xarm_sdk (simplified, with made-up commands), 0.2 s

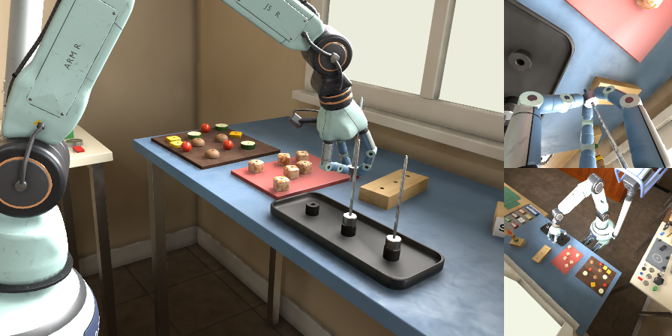R 540 43 86, 36 13 -92, 87 32 38, 20, tips 0 -16 133, 18 8 148, -17 8 148. Base. Camera 108 -740 405, 26 90 -35, 96 -27 3
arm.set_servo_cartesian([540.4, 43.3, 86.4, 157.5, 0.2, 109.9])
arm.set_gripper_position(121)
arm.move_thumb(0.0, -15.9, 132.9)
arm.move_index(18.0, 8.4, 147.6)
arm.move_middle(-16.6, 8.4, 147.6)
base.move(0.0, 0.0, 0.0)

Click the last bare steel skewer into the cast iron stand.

arm.set_servo_cartesian([490.7, 24.9, 85.4, 158.1, 0.0, 109.9])
arm.set_gripper_position(34)
arm.move_thumb(0.0, -16.0, 132.9)
arm.move_index(7.1, 6.0, 143.6)
arm.move_middle(-6.6, 6.4, 143.8)
